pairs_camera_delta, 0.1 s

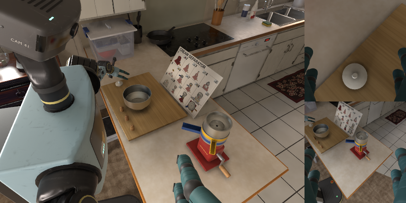R 97 97 193, 23 -18 96, 97 14 -21, 112, tips 19 -66 131, 19 66 131, -19 66 131, -19 -66 131. L -243 -196 1324, 23 9 97, 94 23 -24, 112, tips 18 69 130, 19 -68 129, -19 -68 130, -19 69 129. Base. Camera 864, 0 -72 -69

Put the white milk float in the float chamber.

R: position x=+0 y=+0 z=+0 rotation rx=+0.1 ry=+0.0 rz=+0.0 | L: position x=+1 y=+17 z=+16 grip=-13 thumb thumb_x=+0 thumb_y=-12 thumb_z=+1 index index_x=+0 index_y=+13 index_z=+2 middle middle_x=+0 middle_y=+14 middle_z=+1 ring ring_x=+0 ring_y=-14 ring_z=+1 | base forward=+0 left=+0 turn_left=+0.0
